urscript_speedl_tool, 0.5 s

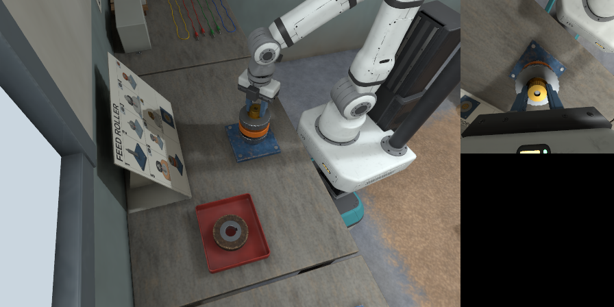R 86 648 614, 0 100 0, 85 0 -53, 36. Base. Camera 806, 1 82 57, 100 -1 0

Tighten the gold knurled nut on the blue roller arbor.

speedl(in_tool([0.000, 0.001, 0.001, 0.00, 0.00, 1.06]), a=5)
rq_move(208)
set_base([0.000, 0.000, 0.000])
